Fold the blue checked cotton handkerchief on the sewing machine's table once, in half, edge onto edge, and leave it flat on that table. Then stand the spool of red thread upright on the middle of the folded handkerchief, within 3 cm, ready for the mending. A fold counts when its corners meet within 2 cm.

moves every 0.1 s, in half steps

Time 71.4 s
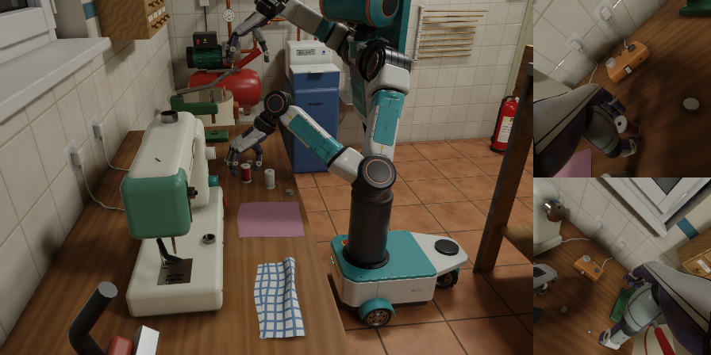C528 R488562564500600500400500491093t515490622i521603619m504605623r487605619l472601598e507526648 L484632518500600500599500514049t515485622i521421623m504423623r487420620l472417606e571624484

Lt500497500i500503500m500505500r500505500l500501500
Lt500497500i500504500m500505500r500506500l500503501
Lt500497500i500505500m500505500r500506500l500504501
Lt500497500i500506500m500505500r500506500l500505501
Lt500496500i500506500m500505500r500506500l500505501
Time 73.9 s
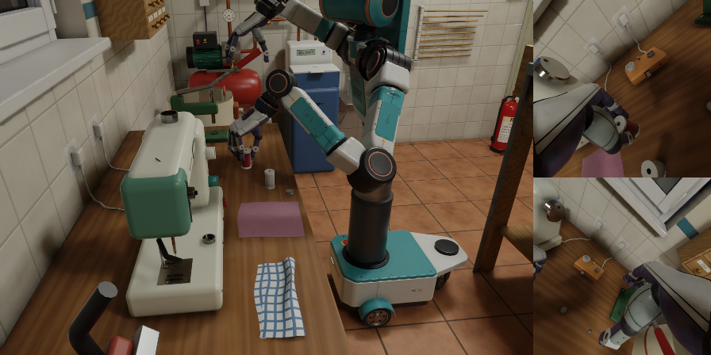C528 R488562564500600500400500491093t515490622i521603619m504605623r487605619l472601598e507526648 L486616505500600500599500517022t515474623i521438623m504437624r488444620l473442608e568617479

L518498395500498500500t501486496
L519500396500496500500t501485495i499507498m500507497
L518500395t501483495i499508498
L513500396500498500500m500508497
L516500394i500509498
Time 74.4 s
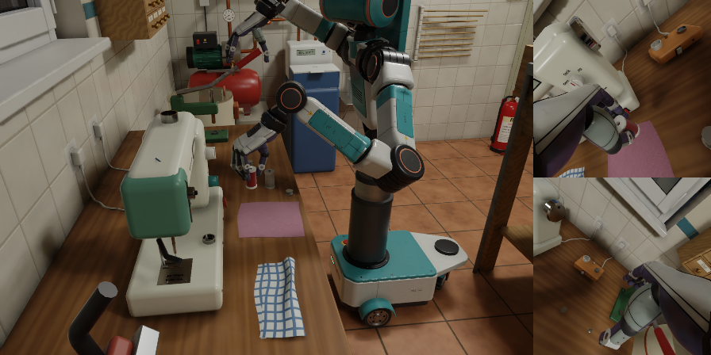C528 R488562564500600500400500491093t515490622i521603619m504605623r487605619l472601598e507526648 L491616476500600501598500519021t515474622i521438623m503437624r488444620l473442608e582613473

L518500395498496499500
L518502395
L518500395
L518500393500496500500
L518500393
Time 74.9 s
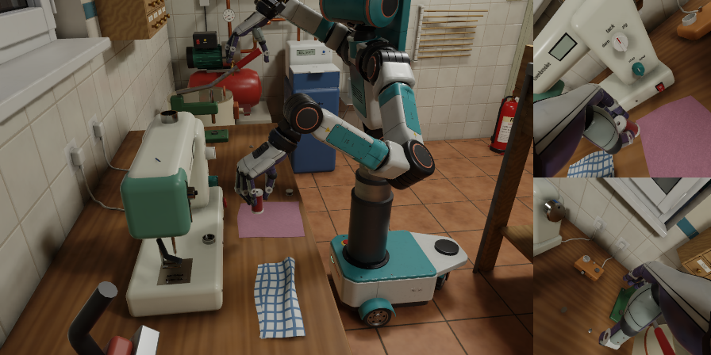C528 R488562564500600500400500491093t515490622i521603619m504605623r487605619l472601598e507526648 L495616447500600501598500522021t515474622i521438623m503437624r488444620l473442608e587609470

L518500395498496499500
L517500397
L518500395498498501500
L516500394
L516500394498496499500
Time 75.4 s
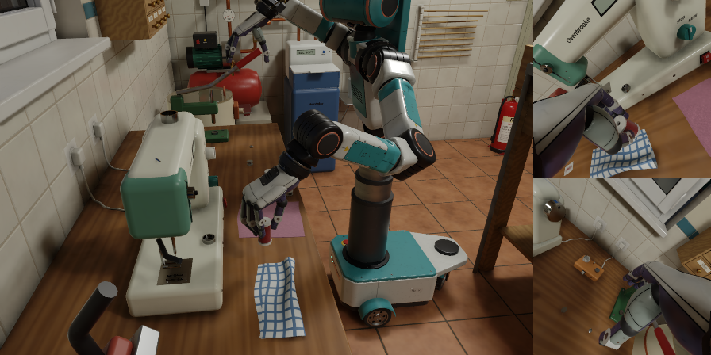C528 R488562563500600500400500491093t515490622i521603619m504605623r487605619l472601598e507526648 L500617418500600501597500523021t515474622i521438623m503437624r488444620l473442608e585600467

L517502397
L517512403498496499500
L514522417
L507536450
L501546482500498500500
